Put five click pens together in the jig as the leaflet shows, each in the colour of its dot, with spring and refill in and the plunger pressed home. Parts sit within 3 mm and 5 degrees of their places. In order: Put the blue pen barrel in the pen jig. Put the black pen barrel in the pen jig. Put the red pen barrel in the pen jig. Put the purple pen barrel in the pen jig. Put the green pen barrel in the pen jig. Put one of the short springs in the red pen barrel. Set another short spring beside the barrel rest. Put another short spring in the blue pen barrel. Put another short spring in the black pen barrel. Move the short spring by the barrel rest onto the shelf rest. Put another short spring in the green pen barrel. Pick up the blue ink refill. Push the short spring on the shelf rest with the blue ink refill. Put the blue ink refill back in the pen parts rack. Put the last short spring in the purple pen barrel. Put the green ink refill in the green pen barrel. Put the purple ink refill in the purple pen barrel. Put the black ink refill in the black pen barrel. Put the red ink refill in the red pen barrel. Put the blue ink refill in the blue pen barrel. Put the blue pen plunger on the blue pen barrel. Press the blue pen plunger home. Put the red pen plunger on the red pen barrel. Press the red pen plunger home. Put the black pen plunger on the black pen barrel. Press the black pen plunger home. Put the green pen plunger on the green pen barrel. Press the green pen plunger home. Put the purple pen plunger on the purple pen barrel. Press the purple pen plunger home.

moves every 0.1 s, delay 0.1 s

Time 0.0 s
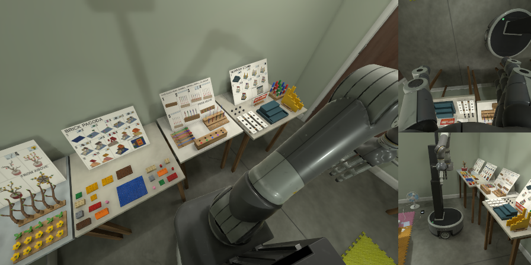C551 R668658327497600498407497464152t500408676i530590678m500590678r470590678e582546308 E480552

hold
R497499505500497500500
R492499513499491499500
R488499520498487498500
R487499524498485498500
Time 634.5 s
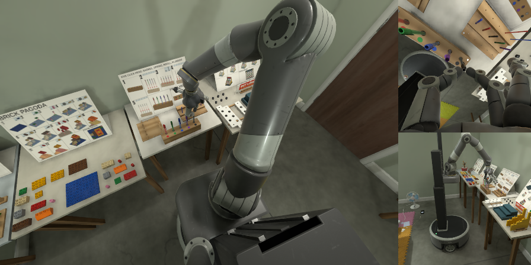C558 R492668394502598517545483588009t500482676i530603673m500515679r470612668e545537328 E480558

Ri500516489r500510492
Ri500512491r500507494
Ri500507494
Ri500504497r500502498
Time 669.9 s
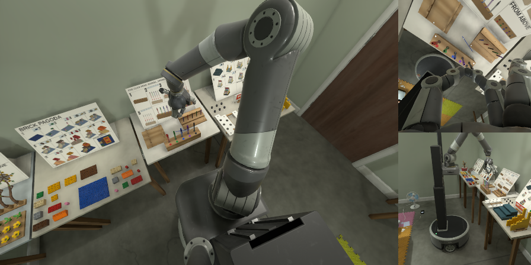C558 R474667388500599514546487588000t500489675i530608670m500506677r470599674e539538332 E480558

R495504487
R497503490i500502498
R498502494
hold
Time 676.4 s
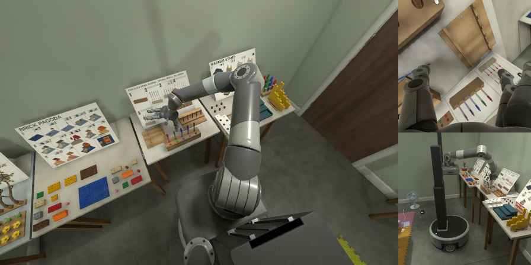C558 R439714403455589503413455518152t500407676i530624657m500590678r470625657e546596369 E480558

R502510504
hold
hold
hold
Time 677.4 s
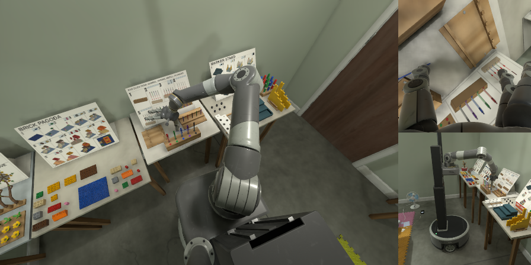C558 R440717405455589503413455518152t500407676i530625657m500590678r470625657e546599370 E480558

R500507500e501507500
R500508500e501508500
hold
hold
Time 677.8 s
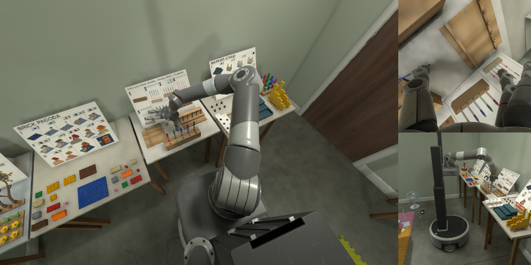C558 R440717405455589503412455518152t500407676i530624657m500590678r470625657e546599370 E480558

hold
hold
hold
hold
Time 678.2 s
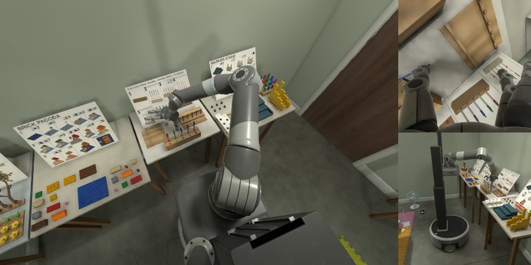C557 R440717405455589503412456518152t500407676i530624657m500590678r470625657e545599370 E480558

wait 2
R499502500t500501500
R498502499
R497503498
R495503498t500501501
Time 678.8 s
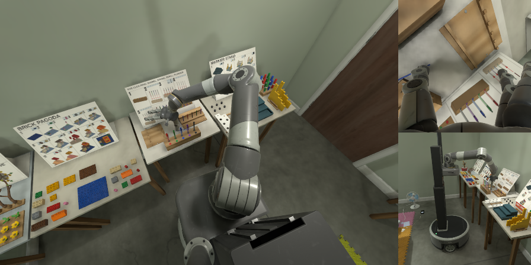C558 R440717405456590503412456518152t500407675i530624657m500590678r470625657e545599370 E480558

R494503499
R492503499
R492502499t500504502
R492502498
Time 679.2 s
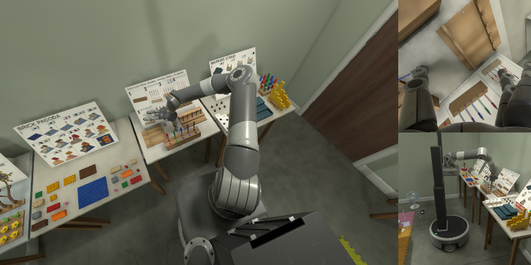C557 R437718404456590503412456518152t500404675i530624657m500590678r470625657e542599370 E480558

R493502498t500505502
R494502499
Rt500505502
hold
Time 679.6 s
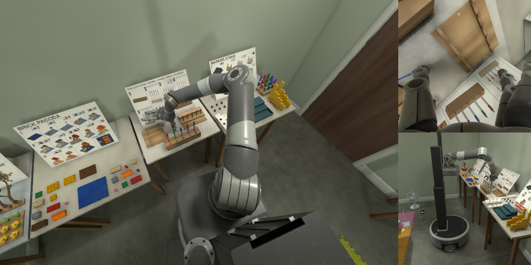C557 R435718404456590503412456518152t500407676i530624657m500590678r470625657e540599371 E480558

Rt500501500
Rt500499500
hold
hold
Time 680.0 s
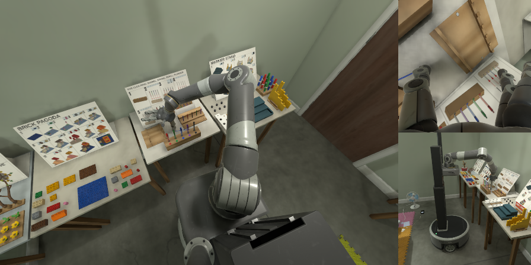C557 R434718404455589503412456518152t500409677i530624657m500590678r470625657e540599371 E480558

Rt500499499
Rt500498499
hold
R500500500t500498499
R501493500
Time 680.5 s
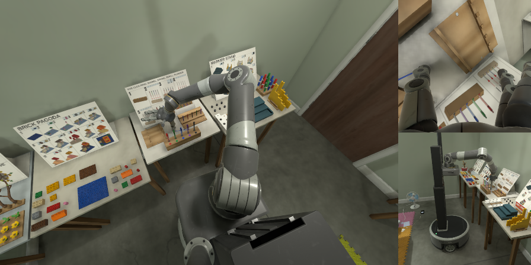C558 R434718404455589503412455518152t500408676i530624657m500590678r470625657e540599371 E480558

R502485502t500498499
R504484506t500499500
R506489510t500501500
R504494508t500501500
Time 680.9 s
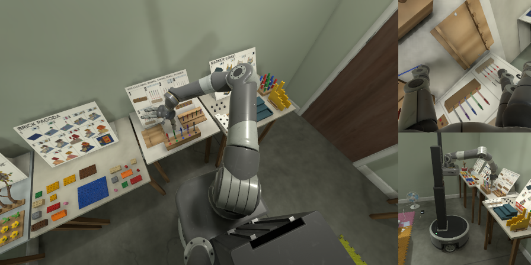C557 R436713405455589503413455518152t500406676i530624657m500590678r470625657e542597370 E480558

hold
hold
hold
Rt500494497i500495504m500501498r500495504
Rt500486492i500486511m500496501r500486511
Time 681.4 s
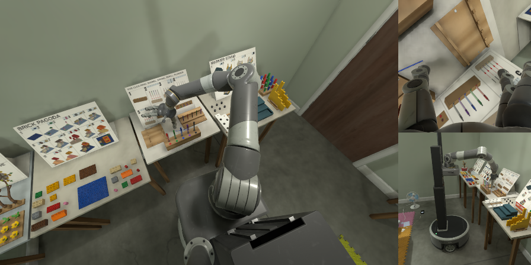C558 R436712407455589503413455518152t500407676i530624657m500590678r470625657e543597370 E480558

Rt500481488i500486511m500489503r500486511
Ri500486510m500487504r500486510
Ri500485509m500489503r500485509
Ri500485509m500492502r500485509
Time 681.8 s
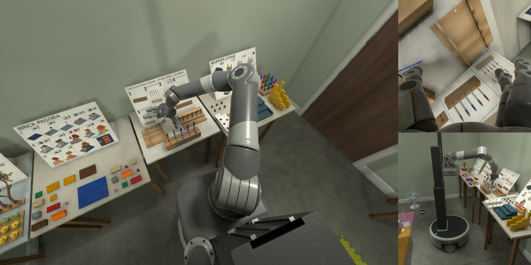C558 R436712407455589503413455518152t500392666i530611668m500581680r470611668e543597370 E480558

Ri500484508m500494501r500484508
Ri500485507m500495500r500485507
Rm500496500r500490504
Ri500492503m500496500r500492503
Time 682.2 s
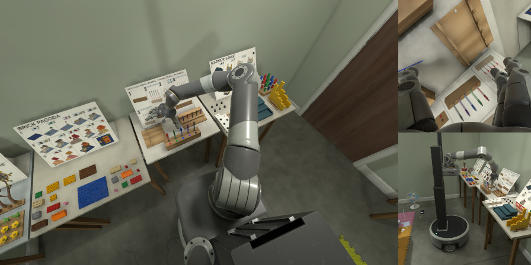C558 R436712407455589503413455518152t500388663i530592678m500572682r470592678e543597370 E480558

Ri500494501m500495500r500494501
Rr500495501
Ri500496501m500496500r500495501
Ri500494501m500496499r500494501
Ri500494501m500496499
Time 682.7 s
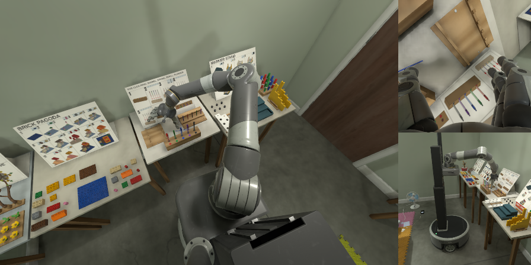C558 R436712407455589503413455518152t500388663i530582681m500566682r470582681e543597370 E480558

Rm500496499r500495500
Ri500495500m500495499r500495500
Ri500505497m500498499r500505496
Ri500490501m500484500r500491501
Ri500483503m500484500r500483503
